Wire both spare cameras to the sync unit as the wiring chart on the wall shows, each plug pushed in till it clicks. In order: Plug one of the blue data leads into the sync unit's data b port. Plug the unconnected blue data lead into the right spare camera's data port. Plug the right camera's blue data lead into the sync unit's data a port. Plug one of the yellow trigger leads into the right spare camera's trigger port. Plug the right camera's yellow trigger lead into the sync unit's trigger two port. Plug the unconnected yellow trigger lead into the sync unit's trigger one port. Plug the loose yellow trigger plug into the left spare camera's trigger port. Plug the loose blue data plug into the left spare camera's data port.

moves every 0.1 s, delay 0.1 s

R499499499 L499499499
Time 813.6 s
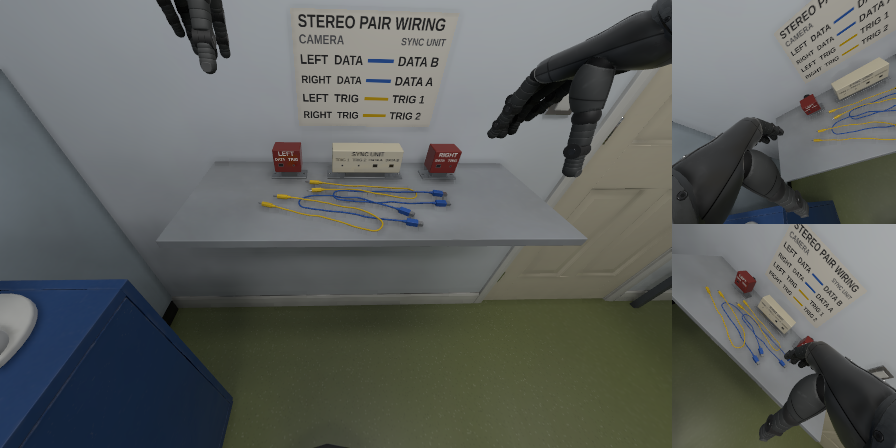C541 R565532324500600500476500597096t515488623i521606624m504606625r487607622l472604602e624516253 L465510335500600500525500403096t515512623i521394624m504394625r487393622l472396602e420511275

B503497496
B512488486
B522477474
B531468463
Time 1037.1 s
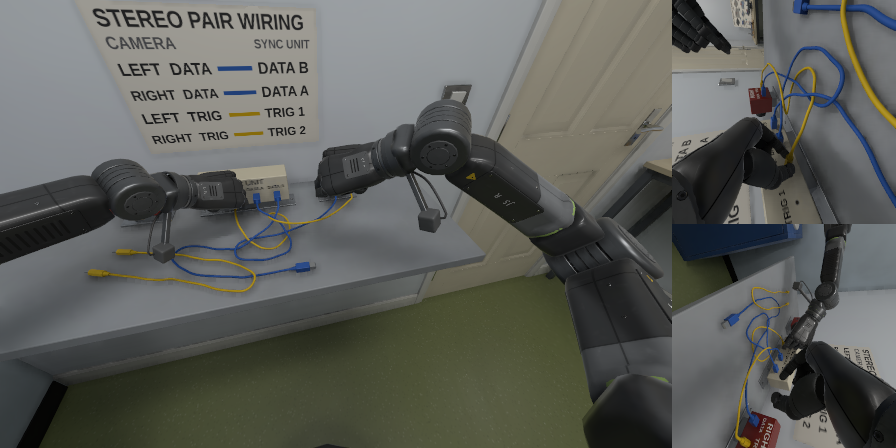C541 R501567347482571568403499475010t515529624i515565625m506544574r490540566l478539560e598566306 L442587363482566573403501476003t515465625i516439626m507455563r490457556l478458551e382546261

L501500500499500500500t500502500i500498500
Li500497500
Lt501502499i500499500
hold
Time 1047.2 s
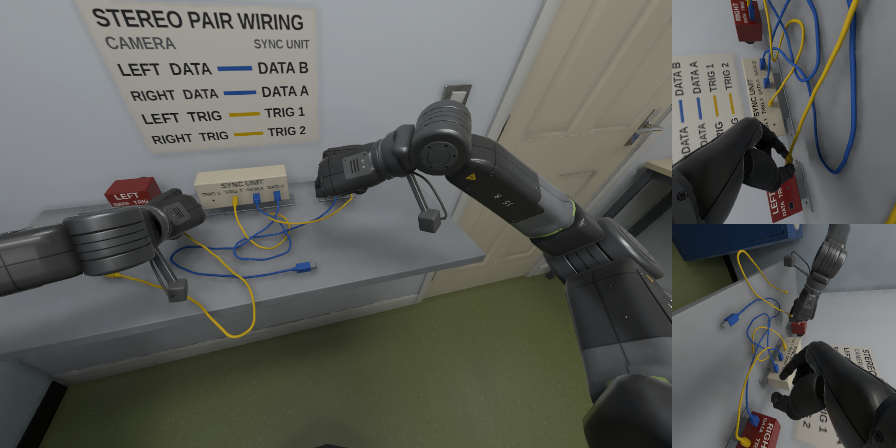C541 R501567347482571568403499475010t515529624i515565625m506544574r490540566l478539560e598566306 L422586343438560550437500422001t515464624i517442625m507455563r490457556l478458551e376542252

L526498518501521499500t502484494i502516494
L517497514501521499500e500498499
L508498511500521500500t502484494e497494493
L501499509500521500500e496494491
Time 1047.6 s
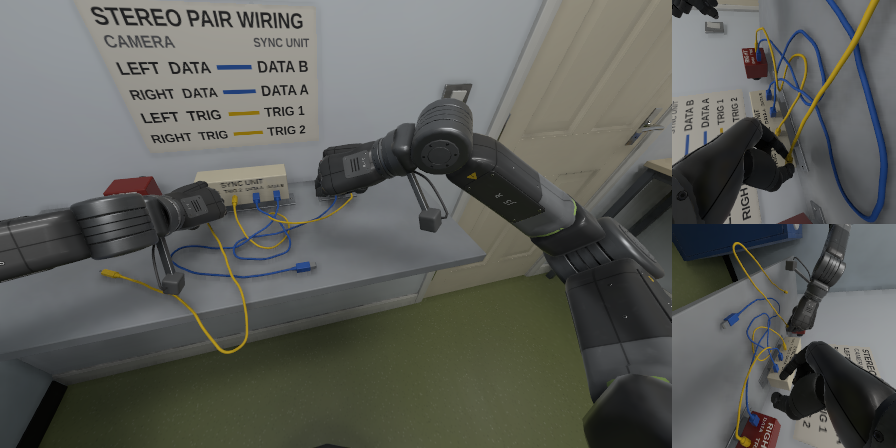C541 R501566347482571568403499475010t515529624i515565625m506544574r490540566l478539560e598566306 L430585350455560565418500443000t515463624i516442625m507455563r490457556l478458551e377541252

L499499509500521500500e497491492
Re500502500 L499503509500521499500e501485495
L499501510500519499500
L499499508501515500500e508479503
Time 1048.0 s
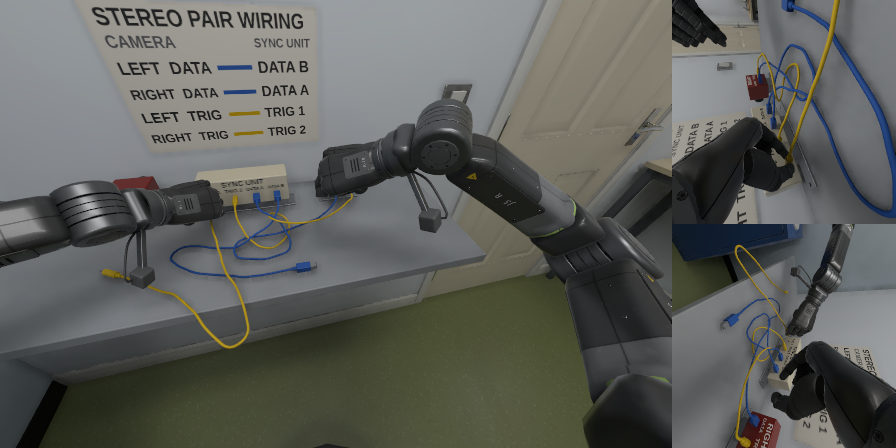C541 R501567347482571568403499475010t515529624i515565625m506544574r490540566l478539560e598566306 L431587355474561575405500468000t515463623i516441625m507455563r490457556l478458551e377536251

L499498505501509500500t501490497i502511496e506487503
Lt501495498i501506498
hold
Lt501494498
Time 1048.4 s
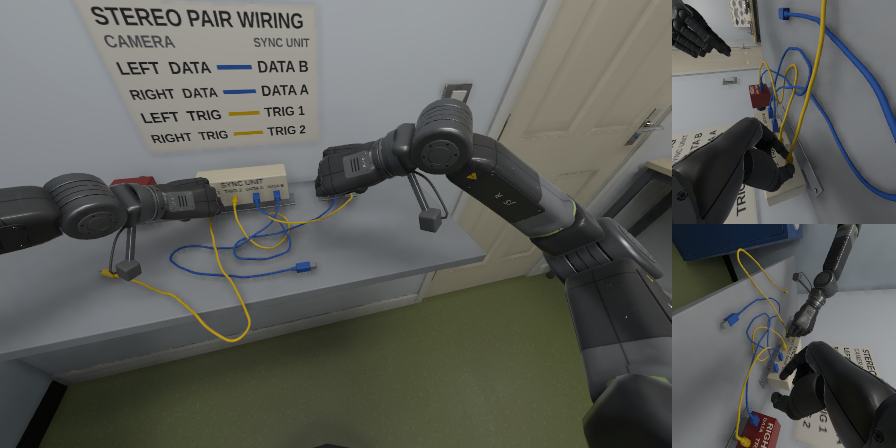C541 R501566347482571568403499475010t515529624i515565625m506544574r490540566l478539560e598566306 L431586356481560578403501475001t515464624i516441625m507455563r490457556l478458551e378532251

hold
L501499499
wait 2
L501499500500501500500
L501499501e499506502
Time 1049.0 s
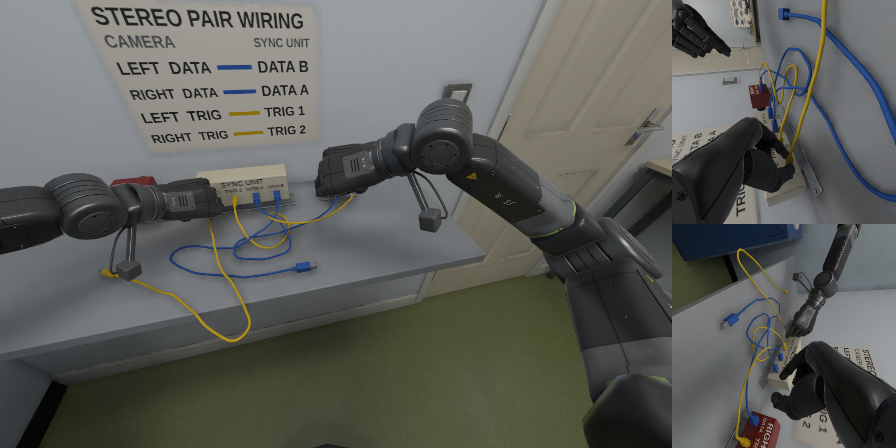C541 R501566347482571568403499475010t515529624i515565625m506544574r490540566l478539560e598566306 L431586357481560578403501476001t515464624i516441625m507455563r490457556l478458551e378532251

L500499502500501500500e498510502
L498499501e498508501
L498500501e499505501
L499497502
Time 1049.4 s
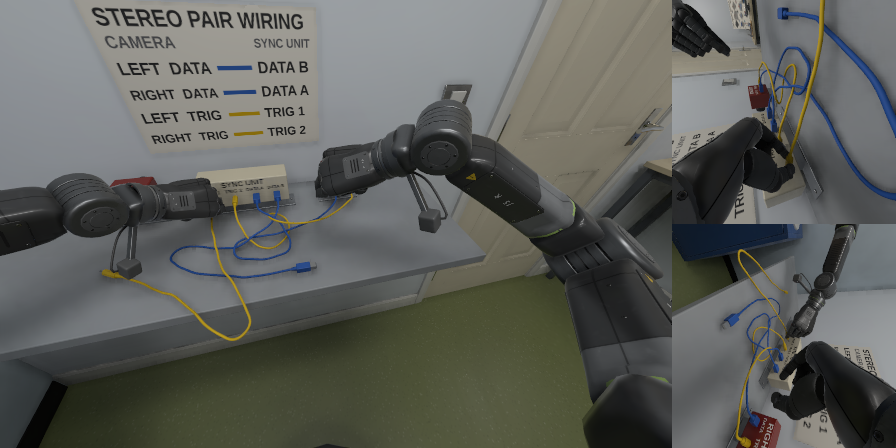C541 R501567347482571568403499475010t515529624i515565625m506544574r490540566l478539560e598566306 L430586358482560578403501476001t516464624i516441625m507455563r490457556l478458551e378535252

L500500502
L499499503
L499499503
L499498503t500492498i501507498
